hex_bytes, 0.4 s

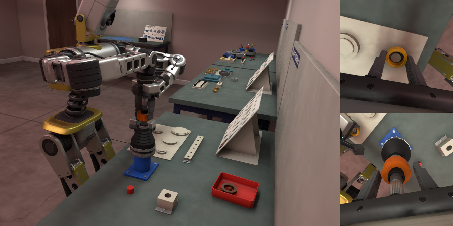R -71 378 984, 0 100 -1, 65 0 -76, 66. L -91 602 1170, 0 100 0, -94 0 33, 40. Base. Camera 632, 2 35 94, 100 -7 0

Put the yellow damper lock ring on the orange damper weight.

6AC7EC6D080B8028F38F67F78038057FB7FB805B99800800800
